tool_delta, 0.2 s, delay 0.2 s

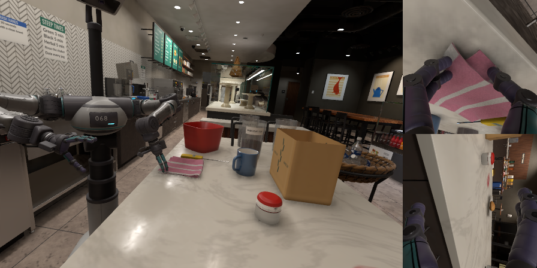R -300 194 482, 94 34 -3, 34 -94 -5, 83, tips 0 -50 96, 8 49 97, -8 49 97. L -124 292 659, 34 94 5, -45 12 88, 33, tips 0 22 96, 8 -22 97, -8 -22 97. Camera 1176, 2 22 97, 100 -8 0

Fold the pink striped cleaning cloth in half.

R500500500t500500500i500500500m500500500 L501497502502500496467t500476490i500519494m500520494
